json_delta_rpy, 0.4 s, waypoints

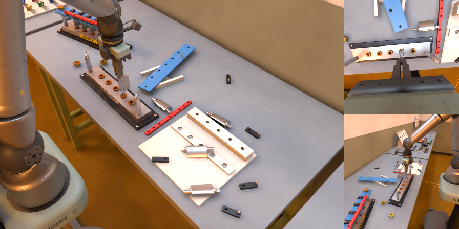R 427 163 146, 2 0 -100, 0 -100 0, 4. Camera 24 -570 782, 46 52 -72, 75 -66 -1

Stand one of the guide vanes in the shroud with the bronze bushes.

{"arm": {"position": {"x": 0.6, "y": -0.4, "z": -4.1}, "grip": 0.00}}
